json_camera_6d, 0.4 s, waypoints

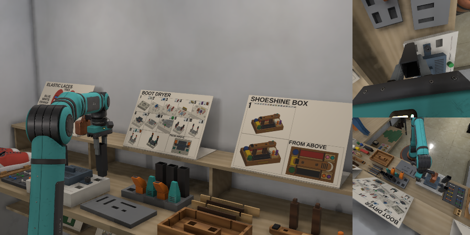R -337 150 1745, 1 98 19, -56 16 -81, 33. Camera 1461, 0 -98 -19
{"arm": {"position": [-0.337, 0.150, 1.745], "rotation": [0.828, 0.101, -0.552, -0.561, 0.163, -0.812], "gripper": 0.033}}

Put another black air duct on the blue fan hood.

{"arm": {"position": [-0.360, 0.164, 1.750], "rotation": [0.828, 0.107, -0.551, -0.561, 0.160, -0.812], "gripper": 0.000}}
